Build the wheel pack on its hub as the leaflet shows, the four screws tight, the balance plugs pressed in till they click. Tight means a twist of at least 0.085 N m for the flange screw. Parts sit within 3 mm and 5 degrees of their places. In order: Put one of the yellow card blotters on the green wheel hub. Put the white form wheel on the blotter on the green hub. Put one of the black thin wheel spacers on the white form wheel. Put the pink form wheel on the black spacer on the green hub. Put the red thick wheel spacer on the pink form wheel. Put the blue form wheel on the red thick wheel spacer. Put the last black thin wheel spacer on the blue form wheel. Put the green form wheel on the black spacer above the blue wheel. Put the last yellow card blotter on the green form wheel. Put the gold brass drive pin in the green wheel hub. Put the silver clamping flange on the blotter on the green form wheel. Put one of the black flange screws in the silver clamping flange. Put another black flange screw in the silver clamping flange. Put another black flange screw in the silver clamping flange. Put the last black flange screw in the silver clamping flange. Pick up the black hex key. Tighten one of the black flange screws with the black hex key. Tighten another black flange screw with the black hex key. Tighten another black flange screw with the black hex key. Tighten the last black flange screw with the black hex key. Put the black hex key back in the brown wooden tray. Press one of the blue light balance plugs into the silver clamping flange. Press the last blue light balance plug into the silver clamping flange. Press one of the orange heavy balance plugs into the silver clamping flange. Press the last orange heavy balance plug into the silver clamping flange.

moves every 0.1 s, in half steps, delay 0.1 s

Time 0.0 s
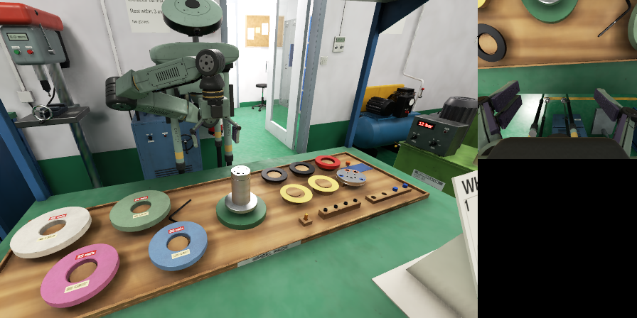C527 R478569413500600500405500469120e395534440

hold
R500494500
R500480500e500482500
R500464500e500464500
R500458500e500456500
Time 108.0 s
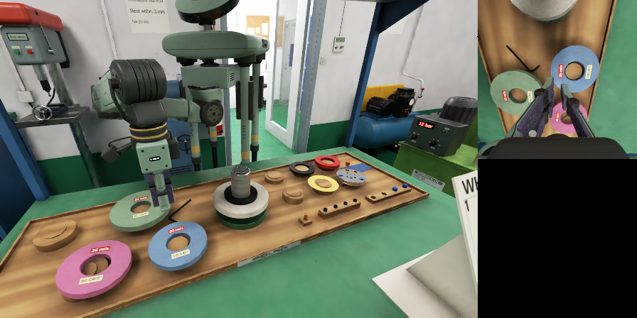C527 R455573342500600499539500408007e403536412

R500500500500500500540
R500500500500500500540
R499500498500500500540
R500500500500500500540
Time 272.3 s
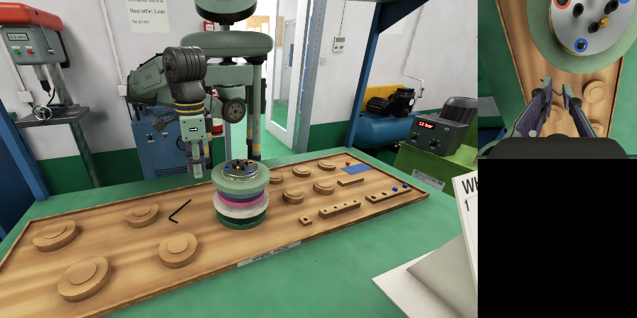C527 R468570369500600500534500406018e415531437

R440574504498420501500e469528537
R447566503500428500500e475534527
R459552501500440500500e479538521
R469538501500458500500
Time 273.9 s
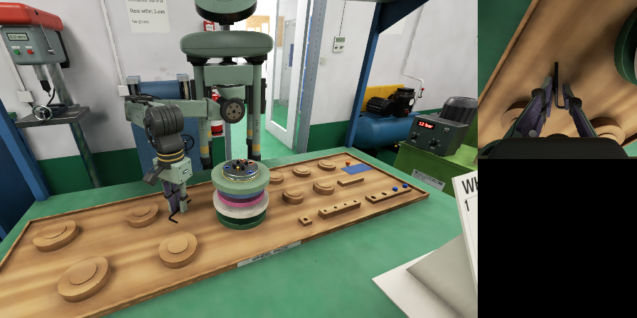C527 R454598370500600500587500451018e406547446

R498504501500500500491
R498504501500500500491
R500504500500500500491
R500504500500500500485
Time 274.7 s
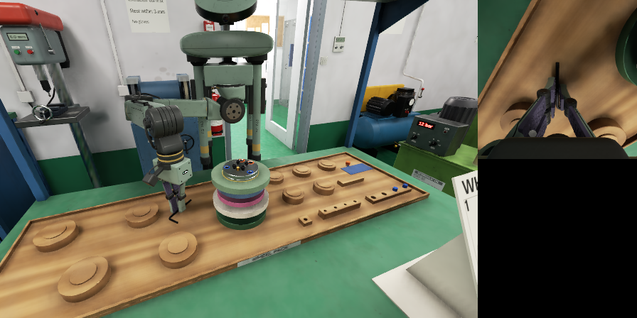C527 R454598370500600500587500451006e406547446

hold
hold
R500496500
R500490500
R499478498
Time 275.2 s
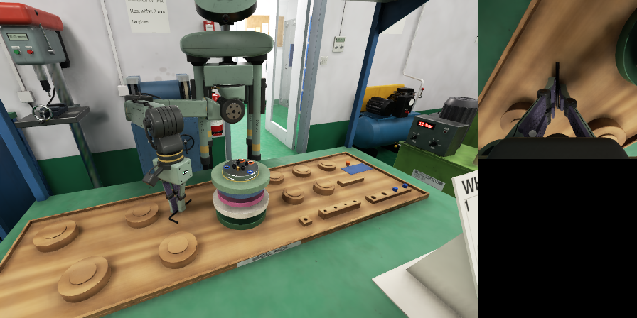C527 R454598370500600500587500451005e406547446

R493470498
R478466493500502500500
R459470486500504500500
R434478475500508500500e500486506
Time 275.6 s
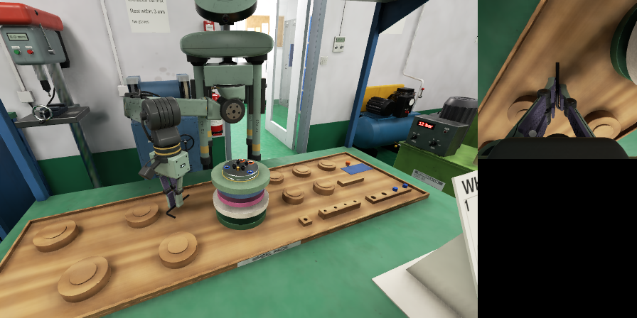C527 R453593369500600500587500451005e406545446

R416488467501510502500e500490506
R417496466500508500500e502496499
R430504471498506501500
R455510481
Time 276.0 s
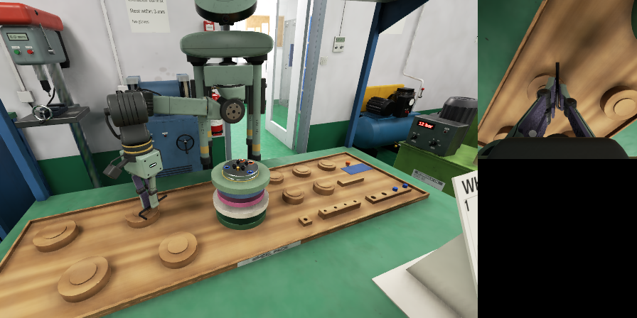C527 R436589363501600501584500446005e406543447

R474512491498504501500
R492510497
R496506498500500500514
R500502500501500502512
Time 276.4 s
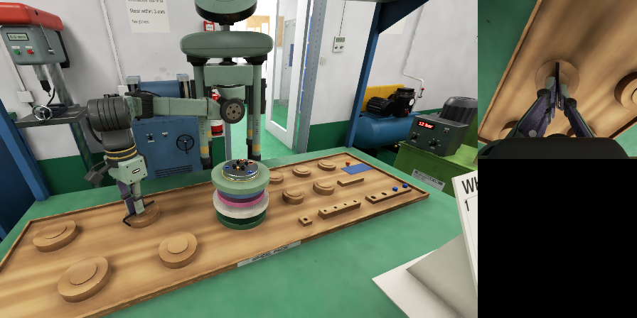C527 R429591360500600500582500443005e406545447

hold
hold
R502502499
hold
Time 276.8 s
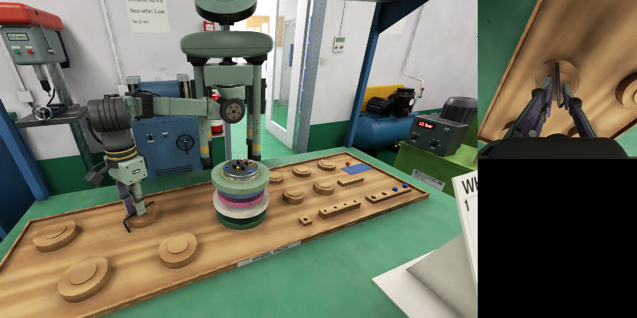C527 R429591361499600501582501443018e406545447

hold
hold
R495502488499498498500
R490502477499496498500
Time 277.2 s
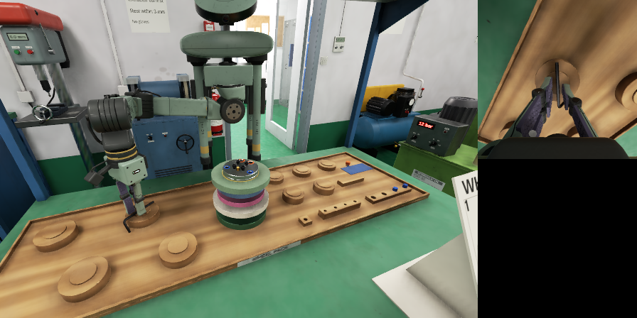C527 R429591360499600501582501443018e406545446

R484502466500494500500
R481502463
R485504471498496501500
R491506484497496500482
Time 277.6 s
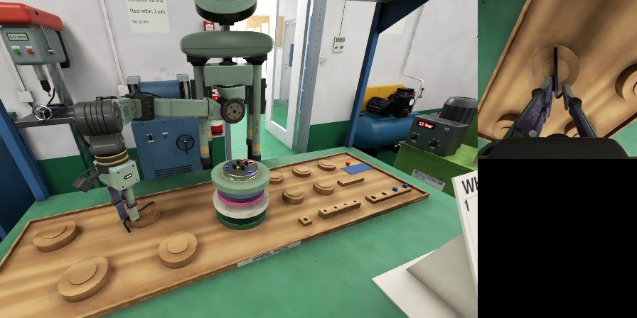C527 R426591354500600501584500446018e409545441

R495506491
hold
hold
hold
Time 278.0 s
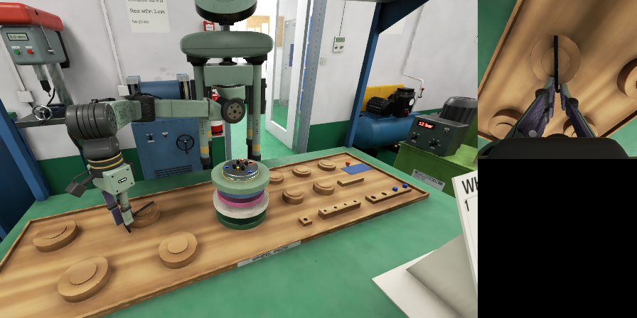C527 R425592352500600500585500447007e410546440

hold
hold
hold
hold
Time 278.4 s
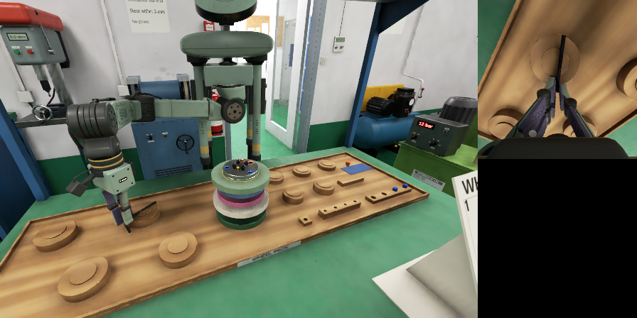C527 R425592352500600499585499447005e409546440

hold
R498496501e501488502
R497488500501502502500
R489488494498504504500
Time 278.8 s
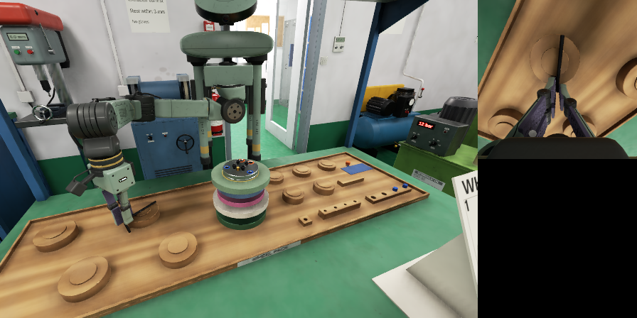C527 R425592352500600499585499447005e409545440

R484494485492504507500
R479502481490504506500
R481506482490506506500
R488508489
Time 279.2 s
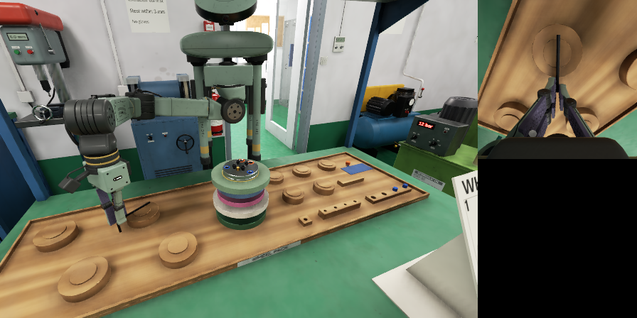C527 R422590349497600496584500445004e410544440

R496508495497502503514
R500506500498500501504
hold
R500500500
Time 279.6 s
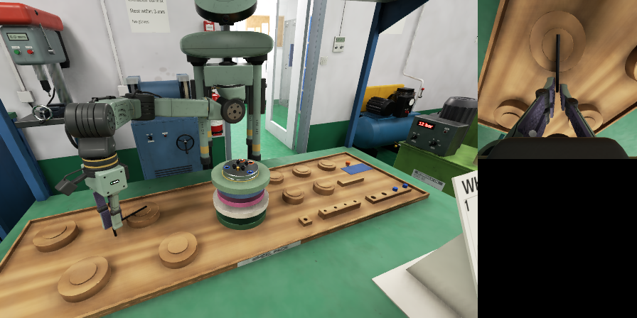C527 R421592348495600493582500443010e409545441

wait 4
R500504500
R500508500502500499500
R500514500503500497500
R499516498505500496500
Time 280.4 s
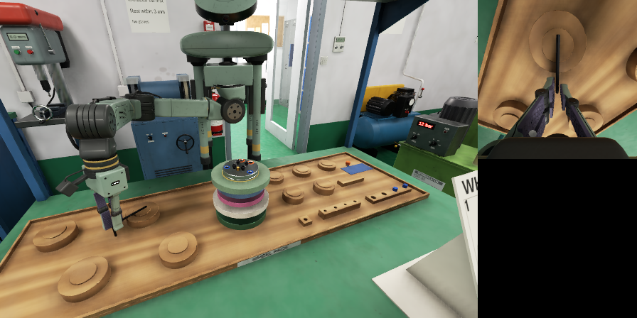C527 R421593348495600493582500443010e409545441

R499514498505500496500
R502510499503500497490
hold
hold
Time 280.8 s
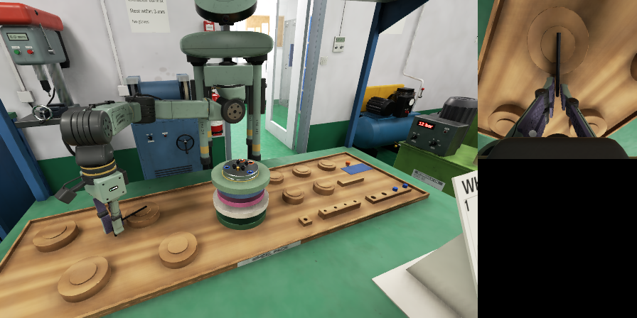C527 R420595348497600496582500443009e410547439

hold
hold
hold
hold
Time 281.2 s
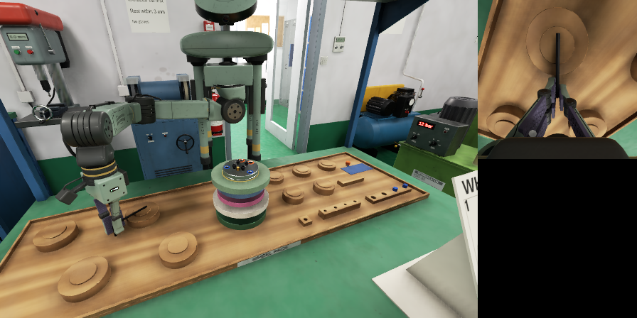C527 R421596348497600496582500443004e410547439

hold
R500494500
R500486500
R501474502
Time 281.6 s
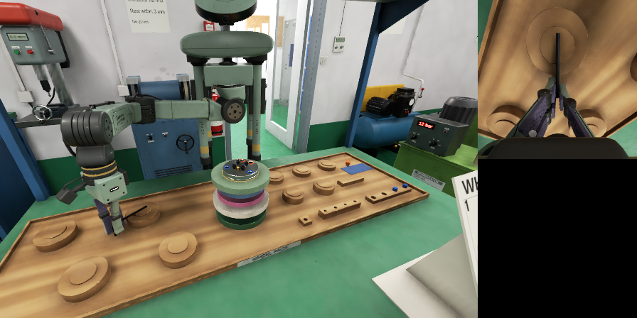C527 R421595348497600496582500443004e410547439

R504464502500498500500e504476499
R518456506502490499500
R539452511502484499500
R567450519502474499500
